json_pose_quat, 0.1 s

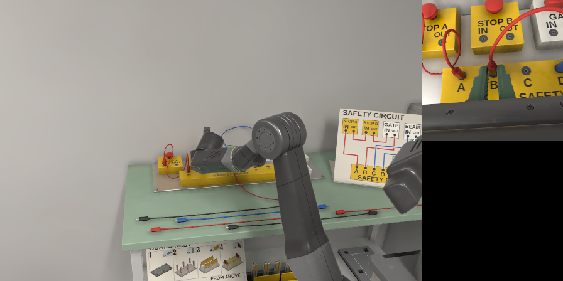R 707 209 915, 70 0 -71, 0 -100 0, 13. Base. Camera -498 411 1575, 89 -17 -41, -18 -98 2
{"arm": {"position": [0.707, 0.209, 0.915], "rotation": [0.000, 0.925, -0.001, 0.380], "gripper": 0.013}, "base": [0.000, 0.000, 0.000]}

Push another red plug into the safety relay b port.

{"arm": {"position": [0.707, 0.209, 0.906], "rotation": [0.000, 0.925, -0.002, 0.380], "gripper": 0.000}, "base": [0.000, 0.000, 0.001]}
